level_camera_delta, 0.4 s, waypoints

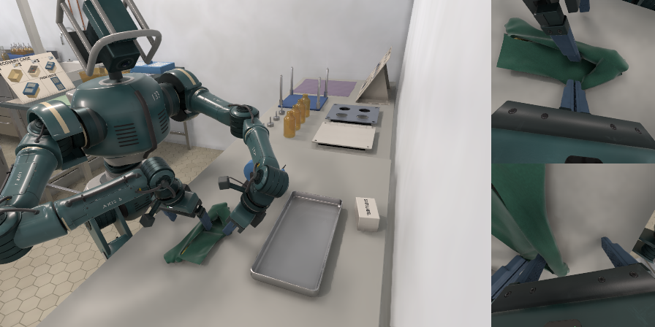R -177 538 680, 17 92 35, -91 2 41, 103. L -70 540 643, -53 82 23, 41 0 91, 2. Base. Camera 1440, -2 48 88, 100 5 0

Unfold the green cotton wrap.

R498494501500500502499 L505500499500499498502
